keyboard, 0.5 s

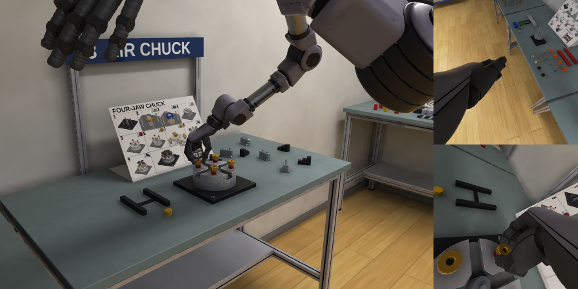R -65 458 1270, 0 100 -1, -100 0 -6, 19, tips 16 29 124, 22 63 125, 5 63 125, -12 43 56, -28 40 51. L -107 7 479, -6 87 50, 64 -35 69, 29, tips 55 -104 74, 30 -143 97, 5 -154 102, -20 -144 98, -44 -120 88. Base. Camera 1410, 0 30 95, 100 -1 0

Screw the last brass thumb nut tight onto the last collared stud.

R> e3 x15 thumb -2 0 0 L> x1 little 0 2 2
